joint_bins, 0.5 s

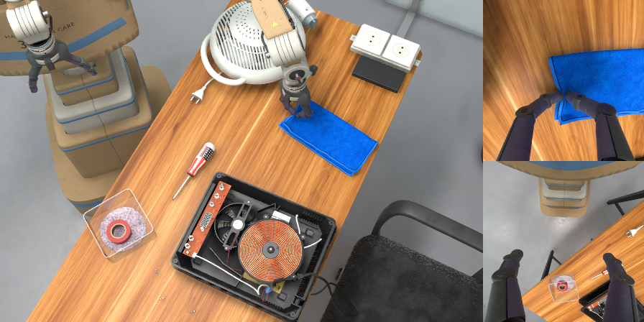R joints 150 -10 -93 82 -84 55 94, 284 5 261, 0 0 -100, 0 100 0, 126, tips 0 -74 146, 0 74 147. L joints 115 57 -124 64 -76 14 -50, 434 561 16, 6 4 -100, 83 55 7, 1, tips 0 10 143, 0 -8 143. Torso joints 337. Camera 1157 239 1488, -39 8 -92, 30 95 -4

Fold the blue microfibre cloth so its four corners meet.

128 128 128 129 128 128 128 255 128 128 128 128 128 128 135 119 125 111 120 135 118 0 128 122 126 128 135 124 128
